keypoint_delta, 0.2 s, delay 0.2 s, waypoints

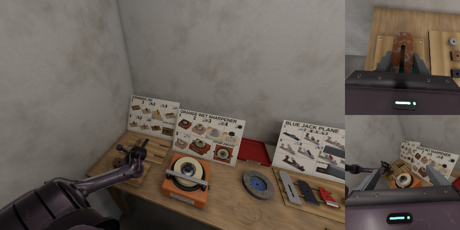R 378 255 175, -67 19 72, 74 24 62, 110. L -303 670 439, -64 73 24, 34 -1 94, 50. Base. Camera 723, 0 58 81, 100 0 0

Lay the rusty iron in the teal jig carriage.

R501500499 L497516498495500489503499507 B500500500
